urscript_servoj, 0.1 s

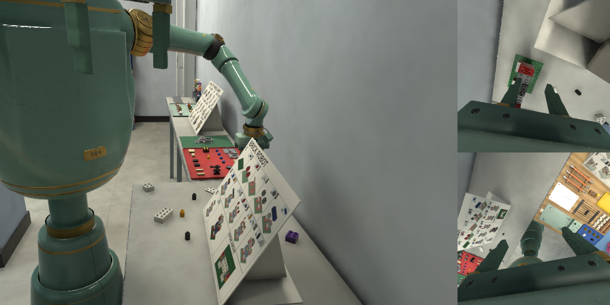R joints 126 30 -105 90 -99 114 -160, 451 -147 528, 0 0 -100, 0 -100 0, 110. L joints 47 86 -84 102 93 -62 -1, 295 497 136, 0 0 -100, -63 -78 0, 48. Torso joints 477. Base. Camera 797 -432 567, -51 79 -34, 83 55 6
servoj([2.1928, 0.5282, -1.8306, 1.5789, -1.7230, 1.9840, -2.7977]) # right
rq_move(0) # right
servoj([0.8283, 1.4943, -1.4708, 1.7839, 1.6233, -1.0815, -0.0209]) # left
rq_move(145) # left
set_torso([0.477])
set_base([0.000, 0.000, 0.0000])

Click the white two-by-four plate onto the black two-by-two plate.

servoj([0.7518, 1.5534, -1.5179, 1.8758, 1.5071, -0.9574, 0.1874]) # left
set_base([0.000, 0.000, -0.0005])
